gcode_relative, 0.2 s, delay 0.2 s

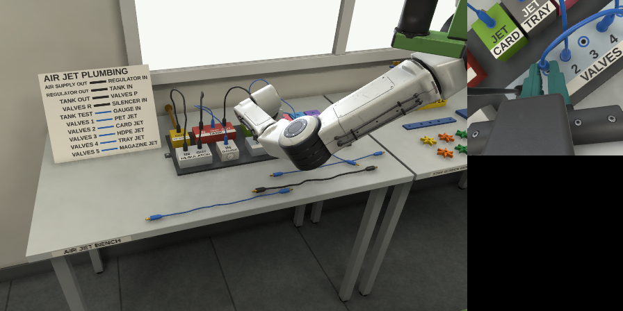R 824 -230 89, 16 -59 -79, -96 -28 1, 12. Base. Camera 419 825 755, 37 -73 -57, -88 -47 2

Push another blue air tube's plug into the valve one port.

G91 G1 X0.4 Y0.6 Z-1.8 A-0.1 B-0.5 C0.0 S0.3
